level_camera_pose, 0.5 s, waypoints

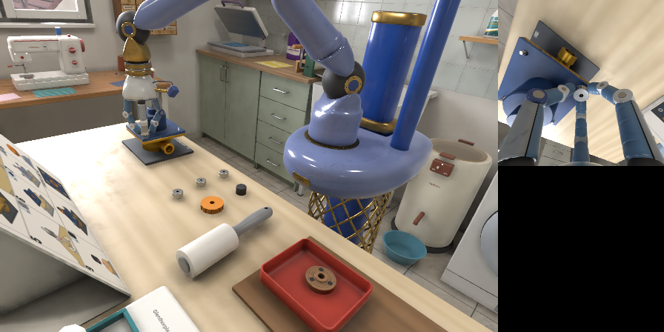R -262 322 761, 0 100 0, -68 0 -74, 22, tips 0 -19 147, 17 10 147, -16 9 147. Base. Camera 410, 3 48 88, 100 -6 0
R435581440500600500432500426022t500500500i500500500m500500500 B500500500

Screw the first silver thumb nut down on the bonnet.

R435581440500600500400500498004t500512495i484492492m512493492
